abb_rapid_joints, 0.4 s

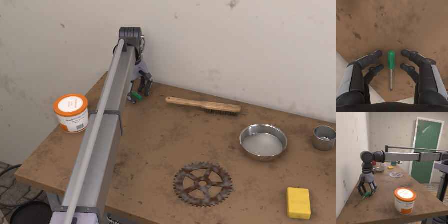R joints -19 300 310 0 -90 -137, 1083 354 16, 1 0 -100, -91 40 -1, 41, tips 18 -28 147, 18 28 147, -18 28 146, -18 -28 146. Torso joints 782. Camera -99 -341 1072, 69 33 -64, 40 -91 -4
MoveAbsJ [-18.9,300.2,309.7,-0.1,-89.6,-137.3], vmax, fine, tool0;
g_MoveTo 40.5;
Set_thumb [18.4,-28.2,146.9];
Set_index [18.4,28.3,147.1];
Set_middle [-18.4,28.0,146.4];
Set_ring [-18.4,-28.4,146.1];
Set_torso [782.4];

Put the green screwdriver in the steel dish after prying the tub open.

MoveAbsJ [-19.0,299.4,308.9,-0.2,-89.8,-136.2], vmax, fine, tool0;
g_MoveTo 40.7;
Set_thumb [18.4,-28.3,146.9];
Set_index [18.4,28.4,147.0];
Set_middle [-18.4,28.2,146.4];
Set_ring [-18.4,-28.5,146.1];
